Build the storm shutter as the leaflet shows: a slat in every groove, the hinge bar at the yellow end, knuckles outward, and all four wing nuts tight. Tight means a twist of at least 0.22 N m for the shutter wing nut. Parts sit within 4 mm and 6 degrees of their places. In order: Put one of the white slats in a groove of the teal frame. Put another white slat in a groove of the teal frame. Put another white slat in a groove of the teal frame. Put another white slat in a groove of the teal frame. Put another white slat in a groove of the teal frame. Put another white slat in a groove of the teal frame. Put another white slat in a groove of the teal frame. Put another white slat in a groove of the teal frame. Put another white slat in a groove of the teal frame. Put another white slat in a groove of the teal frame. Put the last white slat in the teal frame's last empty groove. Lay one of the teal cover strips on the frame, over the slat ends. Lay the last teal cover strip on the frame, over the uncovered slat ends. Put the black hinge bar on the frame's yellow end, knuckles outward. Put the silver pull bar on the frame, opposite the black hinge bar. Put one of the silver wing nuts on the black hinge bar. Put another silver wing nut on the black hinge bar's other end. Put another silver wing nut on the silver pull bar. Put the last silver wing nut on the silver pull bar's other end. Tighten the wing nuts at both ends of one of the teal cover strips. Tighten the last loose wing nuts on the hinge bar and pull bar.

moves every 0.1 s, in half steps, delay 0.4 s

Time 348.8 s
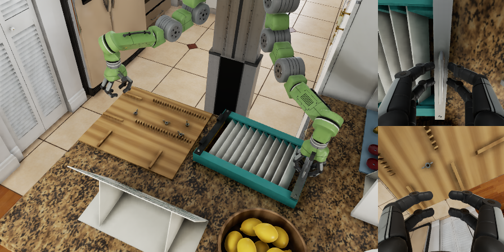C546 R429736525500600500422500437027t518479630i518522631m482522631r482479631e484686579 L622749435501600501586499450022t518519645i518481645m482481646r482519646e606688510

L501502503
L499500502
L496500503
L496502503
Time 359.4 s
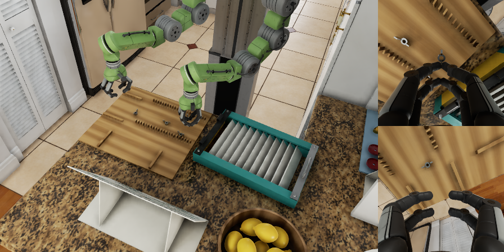C546 R429736525500600500422500437027t518479630i518522631m482522631r482479631e484686579 L509747493500600500598500522000t518507646i518493646m482495645r482506645e569703539

L504456502500504500500
L508448506500508500500
L521454512500518500500e513468509
L539468521500532500500e530468520
L560480528500548500500
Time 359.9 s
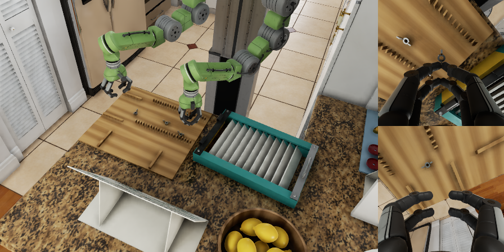C546 R429736525500600500422500437027t518479630i518522631m482522631r482479631e484686579 L509745493500600500598500522000t518507646i518493646m482495645r482506645e569702539

L574488535500560500500
L582494538501568498500
L583498539501572498500
L577500538501568498500
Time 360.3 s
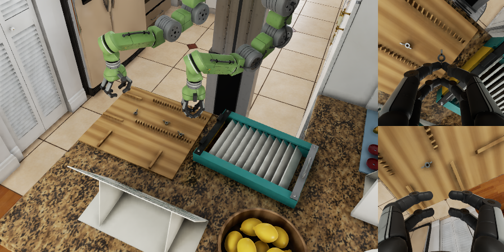C546 R429736525500600500422500437027t518479630i518522631m482522631r482479631e483686579 L513735495500600499600500508000t518507646i518493646m482495645r482506645e572696541

L570504535501560498500
L557504528501548498500e542500537
L546506525501538498500e531504529
L530518517501526498500
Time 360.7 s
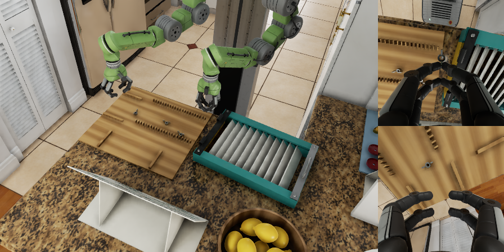C546 R429736525500600500422500437027t518479630i518522631m482522631r482479631e483686579 L530734503499600499592501461000t518507646i518493646m482495645r482506645e586693551

L517528511501514498500
L508528506501506498500
L503520504
L501510503
